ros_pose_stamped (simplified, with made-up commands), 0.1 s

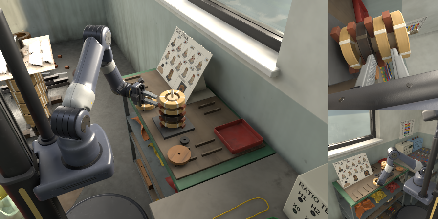R 443 166 131, 58 -81 -2, 2 -1 100, 29. Base. Camera 119 -799 881, 28 73 -62, 92 -39 -4
pose: {position: {x: 0.4426, y: 0.1658, z: 0.1306}, orientation: {x: 0.678, y: 0.222, z: 0.209, w: 0.669}}
gripper: {position: 0.0288}
base: {forward: 0.0000, left: 0.0000, turn_left: 0.000}

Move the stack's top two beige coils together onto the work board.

pose: {position: {x: 0.4493, y: 0.1567, z: 0.1313}, orientation: {x: 0.674, y: 0.219, z: 0.208, w: 0.674}}
